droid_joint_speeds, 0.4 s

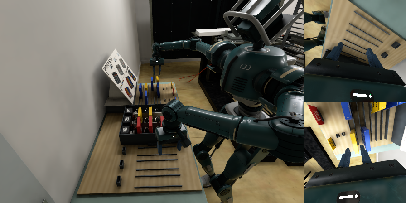R joints 83 93 -83 88 -89 90 -82, 351 -584 154, 0 0 -100, 98 -22 0, 30. L joints 99 42 -103 95 -83 79 144, 496 186 148, 3 -6 -100, 100 4 3, 72. Torso joints 427. Base. Camera 640 605 678, -16 -82 -55, -97 22 -5

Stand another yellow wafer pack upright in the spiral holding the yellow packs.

[-0.01, 0.00, -0.01, -0.01, 0.00, -0.02, -0.01, 0.72, 0.00, 0.00, 0.00, 0.00, 0.00, 0.00, 0.00, 0.35, 0.000, 0.000, 0.000, 0.000]
